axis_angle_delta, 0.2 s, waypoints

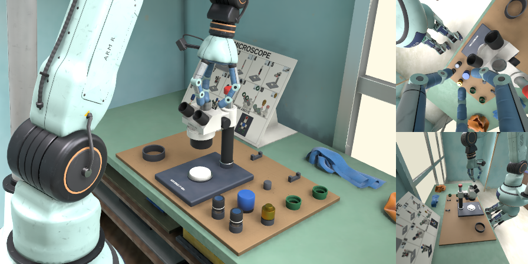R 336 249 283, -21 -13 -97, 88 41 -25, 42, tips 0 -29 146, 25 14 147, -25 14 146. Base. Camera -31 -697 701, 30 84 -44, 94 -33 1

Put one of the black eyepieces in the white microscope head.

position: 0.0 0.0 0.0; gripper: 4.2; thumb: 0.0 0.1 0.0; index: 0.0 0.0 0.0; middle: -0.1 0.0 0.0
base: 0.3 -3.3 1.5
